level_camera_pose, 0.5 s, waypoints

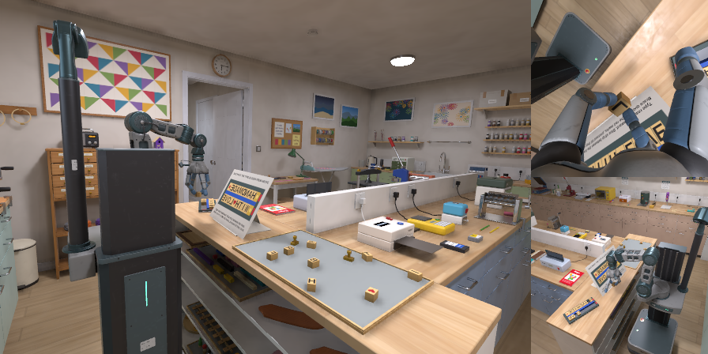R -344 258 1351, 0 100 -1, 84 0 54, 20, tips 0 -19 157, 113 0 146, 0 21 157, -114 0 146. Base. Camera 417, 0 13 99, 100 -3 0
R414564588500600499584500554020t500500500i500500500m500500500r500500500 B500500500

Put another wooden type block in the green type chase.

R401570620499600500540500592006t500502499i501500500m500496498
